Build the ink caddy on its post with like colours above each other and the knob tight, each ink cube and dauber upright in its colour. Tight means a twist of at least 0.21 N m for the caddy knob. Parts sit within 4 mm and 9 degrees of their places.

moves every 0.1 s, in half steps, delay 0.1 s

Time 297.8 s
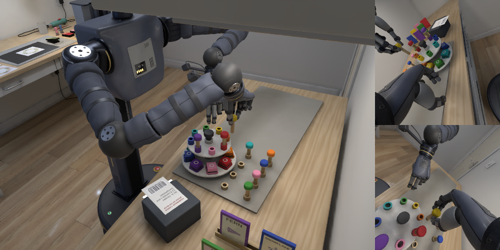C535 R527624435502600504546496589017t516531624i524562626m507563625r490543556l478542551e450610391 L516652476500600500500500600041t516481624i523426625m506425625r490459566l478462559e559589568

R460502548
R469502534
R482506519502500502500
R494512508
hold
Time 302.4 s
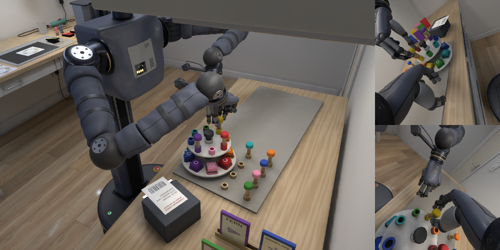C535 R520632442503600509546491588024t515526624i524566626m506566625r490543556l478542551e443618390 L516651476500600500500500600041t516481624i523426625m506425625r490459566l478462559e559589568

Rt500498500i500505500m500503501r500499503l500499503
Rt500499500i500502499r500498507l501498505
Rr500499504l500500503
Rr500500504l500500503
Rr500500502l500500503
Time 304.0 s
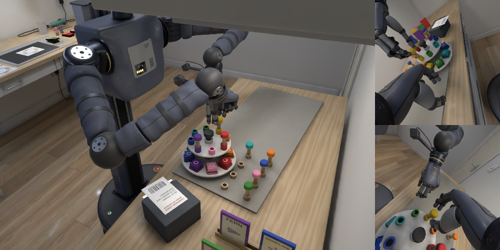C535 R520628442503600509546491588031t515524624i524570625m506569626r490540566l479539559e444616390 L516651476500600500500500600041t516481624i523426625m506425625r490459566l478462559e559589568

R529478491
R546496485496500501500
R556516483
R552532486
R544544488498500500500
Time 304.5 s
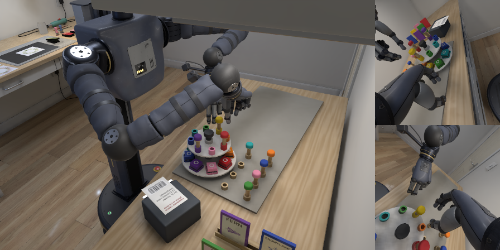C535 R532628439502600507546493588031t515524624i524570625m506569626r490540566l479539559e453613394 L516651476500600500499500600041t516481624i523426625m506425625r490459566l478462559e559589568

R539548491496500499500
R537548491
R537548490
R536548488498500500500
R531546491
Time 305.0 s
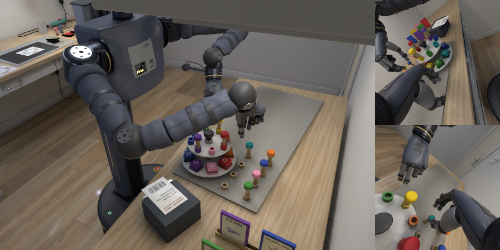C535 R542641435502600505546495589031t515524624i524570625m506569626r490540566l479539559e459617399 L516651476500600500500500600041t516481624i523426625m506425625r490459566l478462559e558589568

R523544495
R512536497e504506507
R504528501
R500524500
R500524500
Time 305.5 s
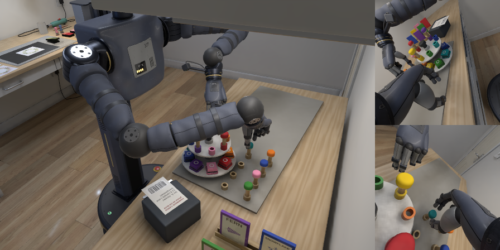C535 R545651435502600504546495589031t515524624i524570625m506569626r490540566l479539559e460619401 L516651476500600500500500600041t516481624i523426625m506425625r490459566l478462559e558589568

R500520500
R500516500
hold
hold
hold
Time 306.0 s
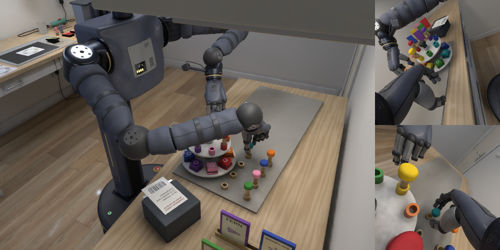C535 R545654435502600504546495589031t515524624i524570625m506569626r490540566l479539559e459621401 L516651476500600500500500600041t516481624i523426625m506425625r490459566l478462559e559589568

R500500502t500505500i500496500m500494500
R503500503
Rt500505500i500496500m500494499
R500500502t500504500i500496500m500494499
Rt500504500i500496500m500494500
Rt500499500i500496500m500501500
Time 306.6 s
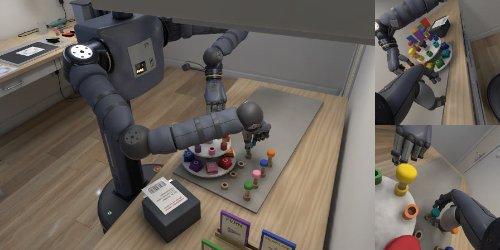C535 R546654435502600504546495589019t515528625i524564625m507561626r490540566l479539559e460621402 L516651476500600500500500600041t516481624i523426625m506425625r490459566l478462559e558589568

Rt500505499i499499500m500499499
Rt501513497i499497499m499496498r500500498l500500498
Rt501517495i499495498m499493497r500500497
Rt501512496i499495498m500494497r500500497l501500497
Rt501512497i499493498m500493498r500500497
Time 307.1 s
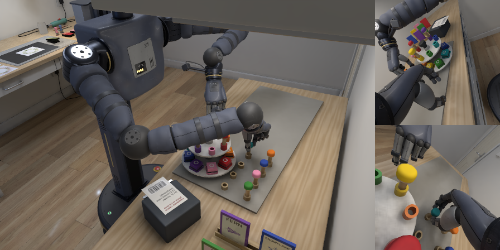C535 R546654435502600504546495589017t515531624i524565625m506561625r490540563l479539557e460621402 L516651476500600500500500600041t516481624i523426625m506425625r490459566l478462559e558589568

Ri499492498r500500497l501501498
Rt501512497r500500497l500500498
hold
Rt501514496i498493498r500500497l500500498
R500494500m500494497l500501498
R500486500i498492498r500501497l500501498
